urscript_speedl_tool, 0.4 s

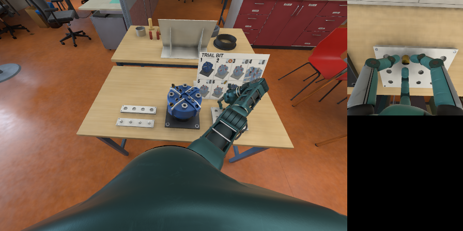R 335 619 434, 0 100 0, 85 0 -53, 29, tips 0 -23 153, 20 11 152, -19 11 152. Camera 662, 0 85 53, 100 0 0

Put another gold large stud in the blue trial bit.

speedl(in_tool([-0.001, 0.001, 0.023, 0.00, 0.00, 0.00]), a=5)
rq_move(206)
set_thumb([0.000, 0.000, 0.000])
set_index([0.000, 0.000, 0.000])
set_middle([0.000, 0.000, 0.000])
